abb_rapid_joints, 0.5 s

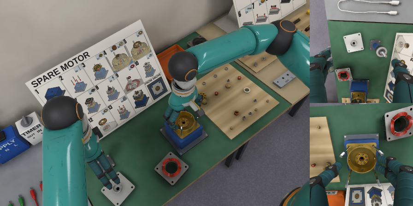R joints 123 48 -70 90 100 -99 -5, 522 -49 112, 1 0 -100, 24 97 0, 73, tips 0 -50 146, 12 41 147, -12 40 147. L joints 127 63 -73 73 -78 105 26, 597 223 172, -1 0 -100, 97 -26 -1, 126, tips 0 75 146, 12 -74 147, -12 -74 146. Torso joints 356. Base. Camera 277 262 778, 44 -36 -82, -75 -65 -11
T_ROB_R: MoveAbsJ [123.4,47.7,-69.5,90.5,100.2,-98.9,-4.9], vmax, fine, tool0;
T_ROB_R: g_MoveTo 73.1;
T_ROB_R: Set_thumb [0.0,-49.8,145.9];
T_ROB_R: Set_index [11.5,40.9,146.9];
T_ROB_R: Set_middle [-11.5,39.9,146.7];
T_ROB_L: MoveAbsJ [127.0,62.6,-73.1,73.1,-78.0,105.0,26.1], vmax, fine, tool0;
T_ROB_L: g_MoveTo 126.1;
T_ROB_L: Set_thumb [0.0,74.9,145.8];
T_ROB_L: Set_index [11.5,-73.8,146.8];
T_ROB_L: Set_middle [-11.5,-74.1,146.3];
Set_torso [355.8];
Set_base [0.0,0.0,0.0];

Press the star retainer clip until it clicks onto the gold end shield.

T_ROB_R: MoveAbsJ [123.0,47.8,-69.6,90.7,99.8,-98.5,-4.9], vmax, fine, tool0;
T_ROB_R: g_MoveTo 33.3;
T_ROB_R: Set_thumb [0.0,-30.3,145.9];
T_ROB_R: Set_index [11.5,17.2,147.0];
T_ROB_R: Set_middle [-11.5,17.3,146.8];
T_ROB_L: MoveAbsJ [127.0,62.6,-73.1,73.0,-78.0,105.0,26.1], vmax, fine, tool0;
T_ROB_L: Set_thumb [0.0,74.8,145.8];
T_ROB_L: Set_index [11.5,-73.6,146.9];
T_ROB_L: Set_middle [-11.5,-73.8,146.6];
